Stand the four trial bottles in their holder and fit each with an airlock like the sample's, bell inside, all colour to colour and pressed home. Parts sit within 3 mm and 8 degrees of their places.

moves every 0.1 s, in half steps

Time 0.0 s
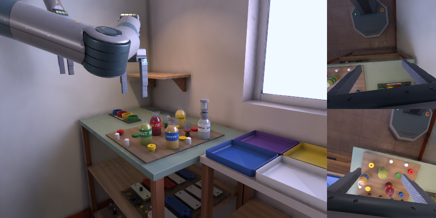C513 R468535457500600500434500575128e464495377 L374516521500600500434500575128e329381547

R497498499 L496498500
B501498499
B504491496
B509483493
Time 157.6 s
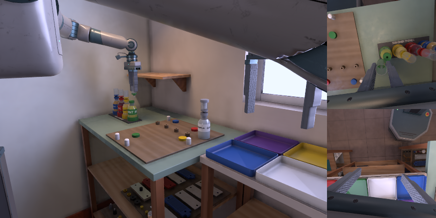C513 R558535361500600500457500590128e533495285 L450547567500600500439500579032e372457544

L459510529
hold
hold
hold
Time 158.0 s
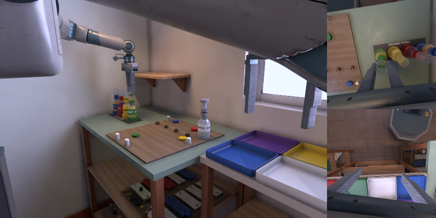C513 R559535361500600500457500590128e533495285 L447548570500600500439500579032e369458543

L498498496
hold
hold
hold
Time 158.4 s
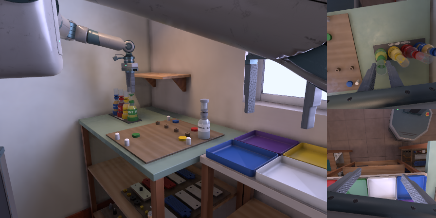C513 R559535361500600500457500590128e533495285 L447548570500600501439500579032e369458543

L500498496
hold
hold
hold
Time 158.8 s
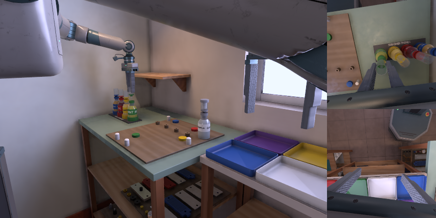C513 R559535361500600500457500590128e533495285 L447548570500600501439500579032e369458543

hold
L501500497
L501502497
L500508496
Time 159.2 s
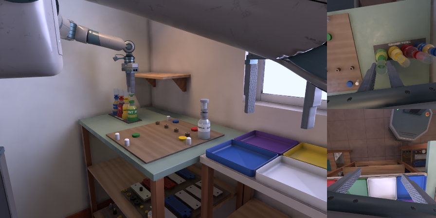C513 R559535361500600500457500590128e533495285 L447549570500600500439500579032e369458543

L498510496
L498512496
L498512496
hold
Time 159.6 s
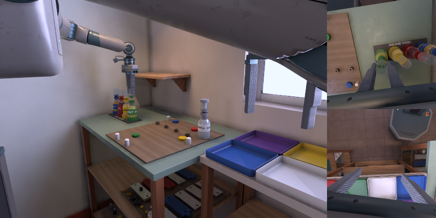C513 R559535361500600500457500590128e533495285 L447551570500600500439500579032e369458543

hold
hold
L499506498
Re502500504 L499512498e513496502
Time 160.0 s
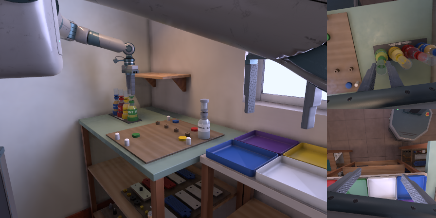C513 R559535361500600500457500590128e533495285 L447552570500600501439499579032e370459543

L499516498
L498516496
L498516496
L498516496
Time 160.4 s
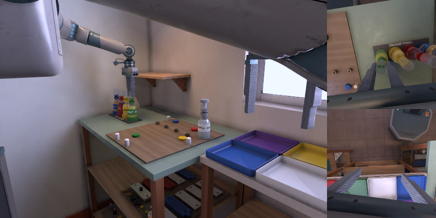C513 R559535361500600500457500590128e533495285 L447555569500600501439499579032e371458543

L499512498
hold
L498502496
L498498496
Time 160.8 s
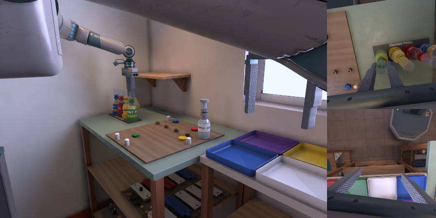C513 R559535361500600500457500590128e533495285 L447555569500600501439499579032e371458543

L496496497
L497492499
hold
hold
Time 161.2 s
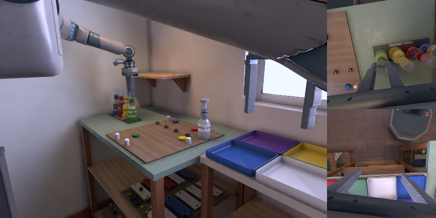C513 R559535361500600500457500590128e533495285 L447555570500600500439500579032e370459543

hold
L499496498
L499498498
hold
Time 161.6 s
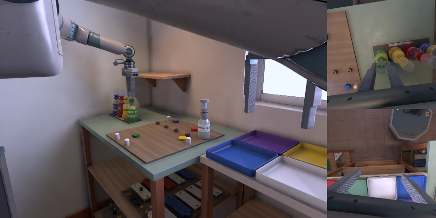C513 R559535361500600500457500590128e533495285 L447555570500600500439500579032e371459543

L498498496500500500517
hold
L498498496
hold
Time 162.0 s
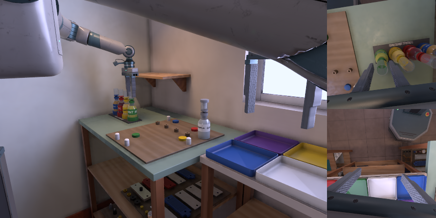C513 R559535361500600500457500590128e533495285 L446555570500600500439500579049e371459543

hold
hold
L500468496
L500436496
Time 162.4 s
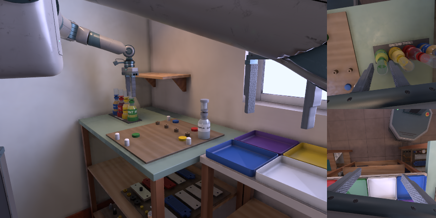C513 R559535361500600500457500590128e533495285 L447553569500600500439500579049e370458543

L501404493
L500392488
L508394482502496499500
L518410474503490501503
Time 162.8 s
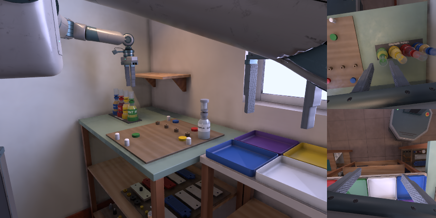C513 R558535361500600500457500590128e533495285 L447537568501600501438500579049e367456542

L536450462506480499500
L552490449509468500497e541486507
L564526433512460498500e559488511
L571544422514456497494
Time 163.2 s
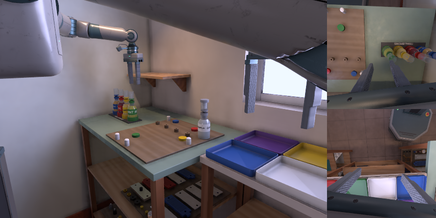C513 R559535361500600500457500590128e533495285 L454535561500600505427497569052e371455543

L573552417514454497500
L574554419513454495504
L577554424513454495500
L580554429513454495500
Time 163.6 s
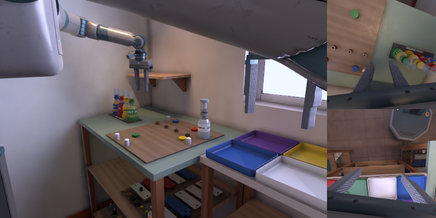C513 R559535361500600500457500590128e533495285 L466544549499599514412493548046e385454545

L577550440513454495500e616506500
L572546452513454495500e618510495
L564544463513454495500e609510491
L558544473513454495497
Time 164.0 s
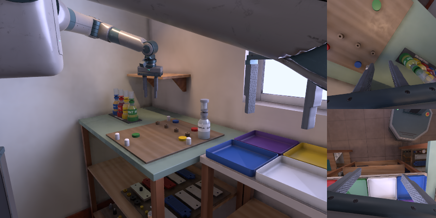C513 R559535361500600500457500590128e533495285 L480553540496598521402492520046e403456545

L555548484515454494507
L555550493515454494500
L561556508516454496500
L567560523514456497500
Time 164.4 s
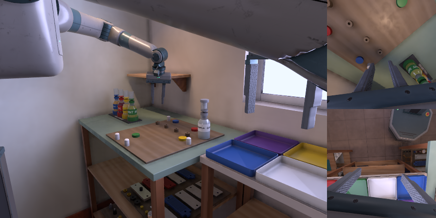C513 R559535361500600500457500590128e533495285 L489562539492596528400494493043e418460542

L565562540514456497500
L557562553514456497503e590544464
L550560571515454494500
L545558582515456494495
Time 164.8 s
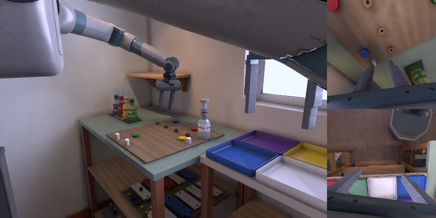C513 R559535361500600500457500590128e533495285 L499572548485594532405496468046e433467537

L537554576513464495500
L525546559510474497500
L513530536507484496500
hold
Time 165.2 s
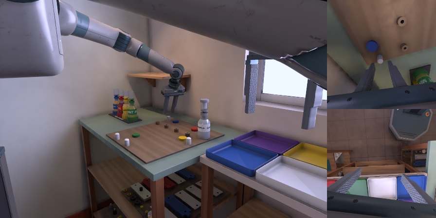C513 R559535361500600500457500590128e533495285 L503579557481592534411499454041e441474532

L499504507
hold
hold
hold
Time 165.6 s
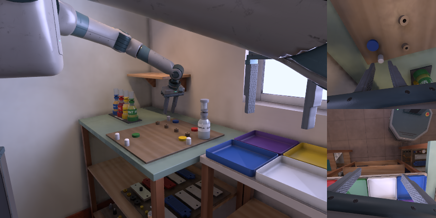C513 R559535361500600500457500590128e533495284 L504580558482592535412500453041e441475532

hold
hold
hold
hold
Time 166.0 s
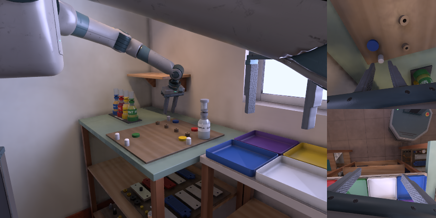C513 R559535361500600500457500590128e533495285 L504580558482592535412500453041e441475532

hold
L498496501
hold
hold
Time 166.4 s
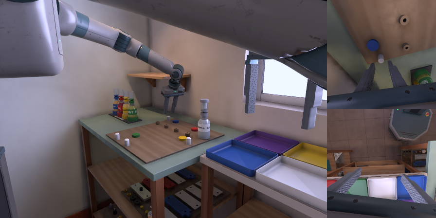C513 R559535361500600500457500590128e533495285 L504580558482592535412500453041e441475532

L497498499
hold
hold
L498514501
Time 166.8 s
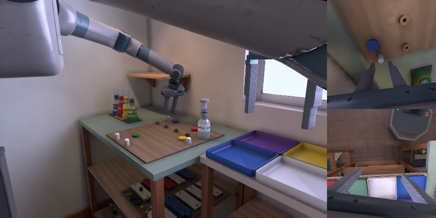C513 R559535361500600500457500590128e533495285 L504580558482592535412500453041e441475532

L499528503
L497536504
L496536502
L498524501500500500500
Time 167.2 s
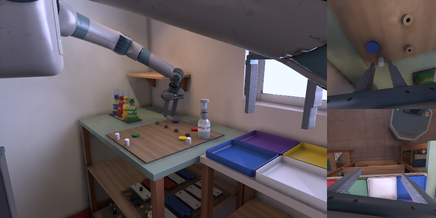C513 R559535361500600500457500590128e533495285 L504585559482592535412500453041e442478531

hold
hold
hold
L497498499500500500476
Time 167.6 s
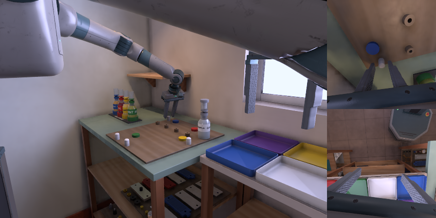C513 R559535361500600500457500590128e533495285 L504586559482592535412500453041e443480530

hold
hold
hold
hold
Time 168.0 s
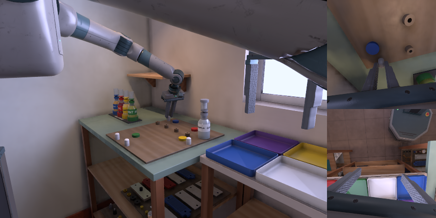C513 R559535361500600500457500590128e533495285 L504587559482592535412500453020e443480530

hold
L480478493e488480511
L458460486500502500500e464462526
L427448474500508500500
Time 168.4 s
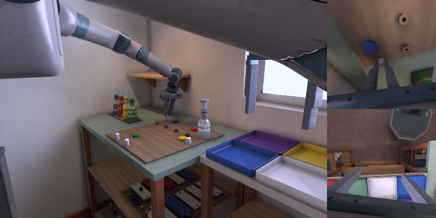C513 R559535361500600500457500590128e533495285 L500583558482592535411501454020e441477532

L400448463500514500500
L380452456498516501500
L370454455498518501500e381460545
L368452458498518501500e377462538
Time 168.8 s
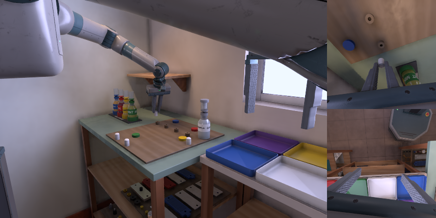C513 R559535361500600500457500590128e533495285 L482575551486592537407501463020e423469540

L366452464498518501500e371460532
L364450476499518503500
L364450488499518503500
L364448497499520503500
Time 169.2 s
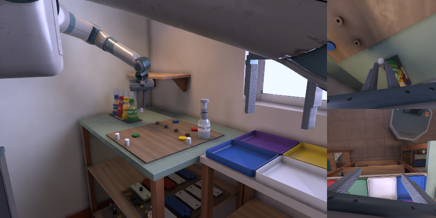C513 R559535361500600500457500590128e533495285 L460567548490592538404501473020e400463545

L366446505500520500500
L373446515500522500500
L383444528501522502500
L391442546501522502500
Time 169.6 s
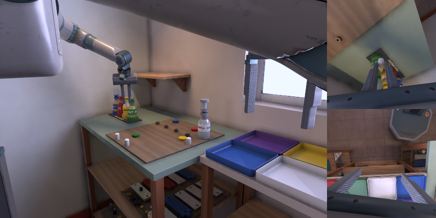C513 R558535361500600500457500590128e533495285 L443560550494592539401501484020e372461544

L398440563501522502500
L403442581500524500500
L412444594500522500500
L429446607500522500500e401512452
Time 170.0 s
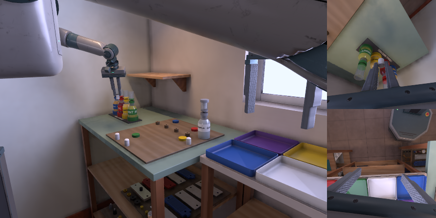C513 R559535361500600500457500590128e533495285 L427551562499592538400500496020e347461536

L445446617503520501500e433512466
L459450625503520501500e461510478
L466452630503518501500e484504491
L469454635503518501500e496502497
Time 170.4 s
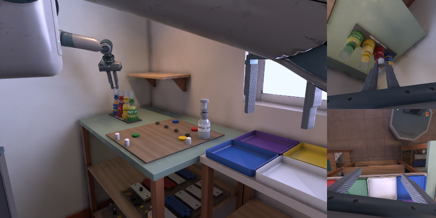C513 R559535361500600500457500590128e533495285 L419542585503592538400500509020e338463531

L471454634502516499500
L474456635502518499500
L477460629502520499500
L482482608503516501500
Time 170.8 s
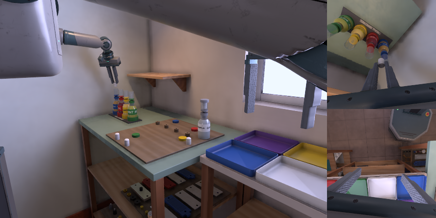C513 R559535361500600500457500590128e533495285 L415536607508592537402501519020e340462532

L484504579
L491512546
hold
hold
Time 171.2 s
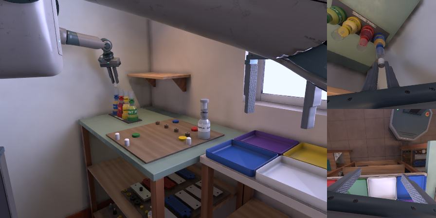C513 R559535361500600500457500590128e533495285 L413538615508592538402500521020e344461534

L497498499
hold
hold
L500508491
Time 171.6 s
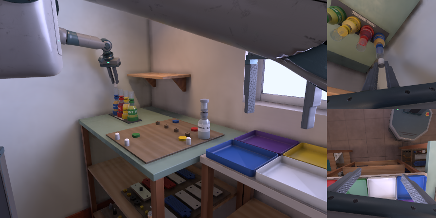C513 R559535361500600500457500590128e533495285 L413538615508592538402500521020e344461534

L499518485
L499524485
L499526489
L502528495
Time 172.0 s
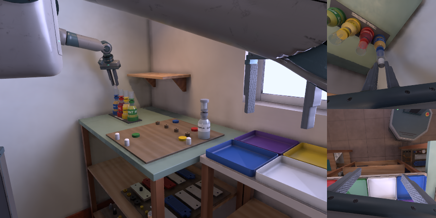C513 R559535361500600500457500590128e533495285 L413541614508592538402500521020e344461534

L501528497
L501520497
hold
hold
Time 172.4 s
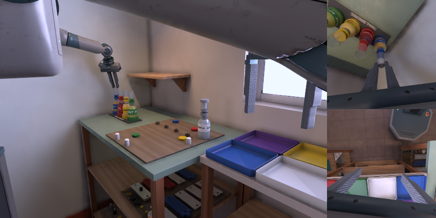C513 R559535361500600500457500590128e533495285 L413546613508592538402500521020e345461535

hold
hold
hold
hold
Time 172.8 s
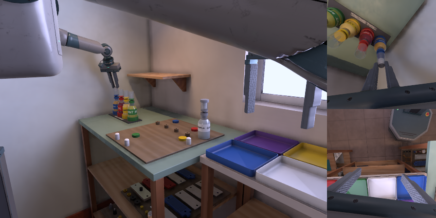C513 R559535361500600500457500590128e533495285 L413546613508592538402500521020e345461535

L501498497
hold
L500496496
hold
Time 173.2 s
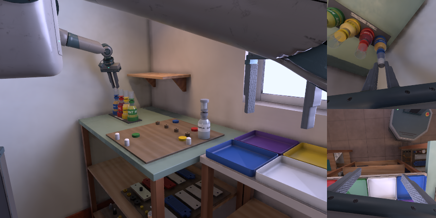C513 R559535361500600500457500590128e533495285 L413546613508592538402500521020e345461535

hold
hold
L499498498
L498498496
